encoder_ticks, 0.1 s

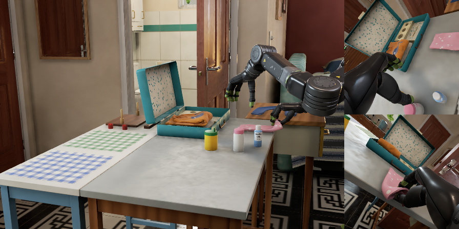R joints 36 33 -84 133 -33 -93 79, 378 -59 33, 52 3 -85, 85 4 52, 4, tips 16 38 125, 21 57 126, 4 56 126, -13 49 122, -27 51 110. L joints 66 57 -50 115 73 -69 12, 486 192 179, 6 -5 -100, -77 63 -8, 82, tips 14 2 124, 22 -95 125, 4 -95 125, -13 -96 122, -28 -97 106. Torso joints 247. Base. Camera 239 1677 460, 34 -92 -22, -94 -34 -2
2460,2424,1095,3564,1674,993,2950,4,16,38,125,21,57,126,4,56,126,-13,49,122,-27,51,110,2796,2692,1484,3356,2883,1257,2184,82,14,2,124,22,-95,125,4,-95,125,-13,-96,122,-28,-97,106,247,0,0,2048

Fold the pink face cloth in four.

2474,2417,1124,3582,1733,975,2923,0,16,51,121,21,50,124,4,51,124,-13,49,122,-27,51,110,2796,2692,1484,3356,2883,1257,2184,82,15,1,124,21,-95,125,4,-95,125,-13,-96,122,-28,-97,106,247,0,0,2048
